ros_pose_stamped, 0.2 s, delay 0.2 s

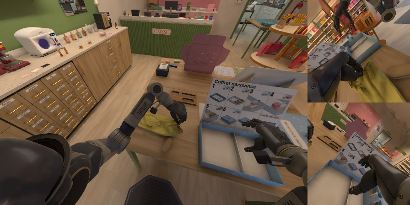R 379 -308 213, 34 0 -94, 94 -2 34, 86, tips 15 -3 124, 21 98 125, 4 97 125, -12 98 122, -28 98 106. L 446 -40 115, -2 -20 -98, 14 97 -20, 0, tips 14 -40 125, 22 -51 126, 6 -52 126, -13 -47 122, -28 -49 109. Base. Head 14 48. Camera 110 19 620, 65 17 -74, 25 -97 0
right_pose: {position: {x: 0.3792, y: -0.3077, z: 0.2131}, orientation: {x: 0.704, y: 0.689, z: 0.121, w: 0.121}}
right_gripper: {position: 0.0857}
right_thumb: {thumb_x: 0.0150, thumb_y: -0.0033, thumb_z: 0.1245}
right_index: {index_x: 0.0209, index_y: 0.0977, index_z: 0.1252}
right_middle: {middle_x: 0.0041, middle_y: 0.0971, middle_z: 0.1253}
right_ring: {ring_x: -0.0123, ring_y: 0.0975, ring_z: 0.1219}
right_little: {little_x: -0.0281, little_y: 0.0977, little_z: 0.1058}
left_pose: {position: {x: 0.4463, y: -0.0405, z: 0.1146}, orientation: {x: -0.070, y: -0.992, z: 0.102, w: 0.005}}
left_gripper: {position: 0.0000}
left_thumb: {thumb_x: 0.0140, thumb_y: -0.0403, thumb_z: 0.1250}
left_index: {index_x: 0.0221, index_y: -0.0511, index_z: 0.1259}
left_middle: {middle_x: 0.0058, middle_y: -0.0515, middle_z: 0.1261}
left_ring: {ring_x: -0.0129, ring_y: -0.0472, ring_z: 0.1218}
left_little: {little_x: -0.0276, little_y: -0.0490, little_z: 0.1087}
base: {forward: 0.0000, left: 0.0000, turn_left: 0.000}
head: {pan: 0.251, tilt: 0.830}

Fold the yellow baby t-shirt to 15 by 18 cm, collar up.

right_pose: {position: {x: 0.3791, y: -0.3079, z: 0.2131}, orientation: {x: 0.704, y: 0.689, z: 0.121, w: 0.121}}
right_gripper: {position: 0.0859}
right_thumb: {thumb_x: 0.0155, thumb_y: -0.0036, thumb_z: 0.1244}
right_index: {index_x: 0.0209, index_y: 0.0971, index_z: 0.1252}
right_middle: {middle_x: 0.0041, middle_y: 0.0974, middle_z: 0.1254}
right_ring: {ring_x: -0.0122, ring_y: 0.0977, ring_z: 0.1219}
right_little: {little_x: -0.0281, little_y: 0.0977, little_z: 0.1060}
left_pose: {position: {x: 0.4513, y: -0.0076, z: 0.1397}, orientation: {x: -0.069, y: -0.989, z: 0.133, w: 0.007}}
left_thumb: {thumb_x: 0.0196, thumb_y: -0.0786, thumb_z: 0.1045}
left_index: {index_x: 0.0186, index_y: -0.0291, index_z: 0.1155}
left_middle: {middle_x: 0.0051, middle_y: -0.0398, middle_z: 0.1199}
left_ring: {ring_x: -0.0128, ring_y: -0.0479, ring_z: 0.1218}
left_little: {little_x: -0.0278, little_y: -0.0495, little_z: 0.1092}
base: {forward: -0.0002, left: -0.0002, turn_left: 0.000}
